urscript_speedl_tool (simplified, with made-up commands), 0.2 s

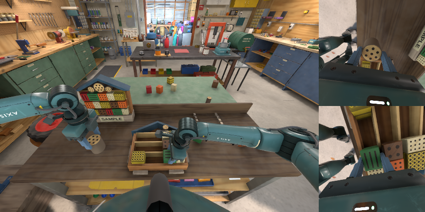R 50 506 249, -22 98 4, -2 -4 100, 47. L -271 397 262, 0 100 0, 8 0 100, 55. Base. Head 0 40. Camera 586, 0 64 77, 100 0 0

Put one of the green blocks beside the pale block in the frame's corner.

right: speedl(in_tool([-0.004, 0.004, 0.025, 0.08, 0.00, 0.01]), a=5)
right: rq_move(168)
left: speedl(in_tool([0.000, 0.000, 0.000, 0.00, 0.00, 0.00]), a=5)
left: rq_move(149)
set_base([0.000, 0.000, 0.00])
set_head([0.00, 0.00])
